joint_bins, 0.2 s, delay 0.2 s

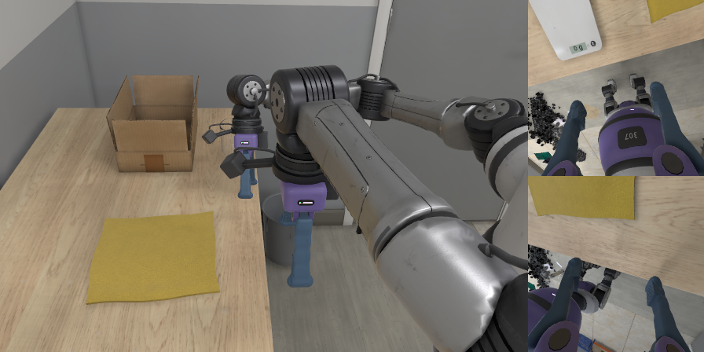R joints 58 65 -50 89 -83 95 -152, 490 -400 951, -2 35 -94, -14 -93 -35, 100. L joints 115 9 -91 84 -66 96 -104, 445 -9 1130, 0 0 -100, 0 -100 0, 100. Torso joints 224. Camera 528 441 1543, -7 -83 -56, -100 6 3

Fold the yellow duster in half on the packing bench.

156 116 95 117 125 125 122 255 129 128 128 128 128 129 128 255 127
